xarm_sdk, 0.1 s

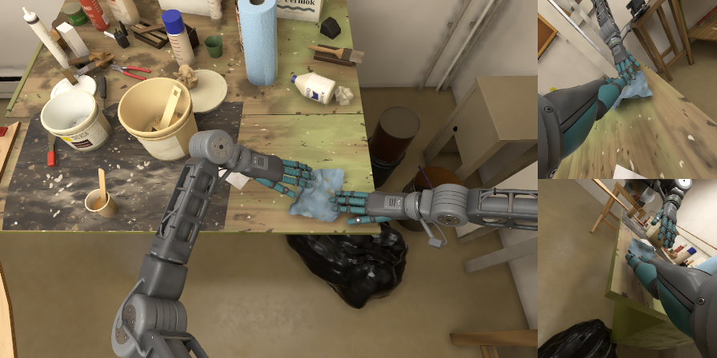R 496 1 767, 14 16 -98, 23 95 19, 30, tips 55 104 75, 27 144 96, 4 154 101, -18 144 99. L 554 255 846, 10 -9 -99, 3 100 -9, 30, tips 56 -104 74, 27 -144 97, 4 -153 102, -17 -145 97. Base. Camera 193 232 1587, 46 4 -89, 1 -100 -4
right.set_servo_cartesian([495.5, 1.2, 767.1, 169.0, 5.5, 165.1])
right.set_gripper_position(267)
right.move_thumb(55.5, 103.8, 74.7)
right.move_index(27.1, 143.9, 96.1)
right.move_middle(3.8, 154.1, 100.9)
right.move_ring(-18.0, 143.8, 99.3)
left.set_servo_cartesian([554.1, 255.1, 846.1, -175.1, 5.9, 178.8])
left.set_gripper_position(261)
left.move_thumb(55.8, -104.0, 74.2)
left.move_index(26.8, -143.6, 96.8)
left.move_middle(4.3, -153.4, 101.8)
left.move_ring(-17.4, -144.8, 96.9)
base.move(0.0, 0.0, 0.0)

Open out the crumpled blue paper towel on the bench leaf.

right.set_servo_cartesian([490.0, -9.4, 748.0, 174.8, 4.9, 165.5])
right.set_gripper_position(137)
right.move_index(26.1, 123.8, 113.2)
right.move_middle(5.8, 135.0, 118.0)
right.move_ring(-18.0, 144.8, 97.3)
left.set_servo_cartesian([550.5, 243.8, 824.1, -175.4, 5.5, 174.2])
left.set_gripper_position(262)
left.move_thumb(55.7, -104.1, 74.5)
left.move_index(27.1, -143.2, 97.1)
left.move_middle(4.3, -153.6, 101.7)
left.move_ring(-17.4, -145.1, 96.6)
